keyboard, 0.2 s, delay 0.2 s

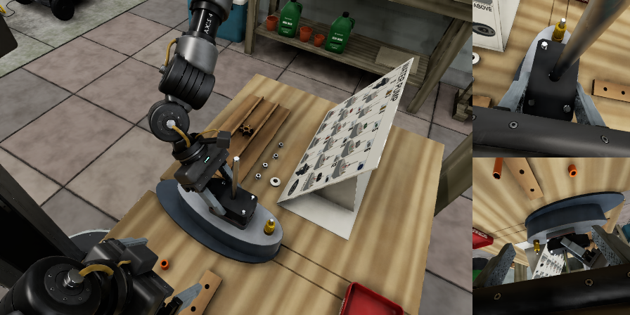R -87 476 160, 35 81 47, -80 0 60, 110. L 10 547 333, 57 76 -33, -50 0 -87, 58. Base. Camera 1468, 4 77 63, 100 -5 0

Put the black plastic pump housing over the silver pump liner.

L> f2 s1 x10
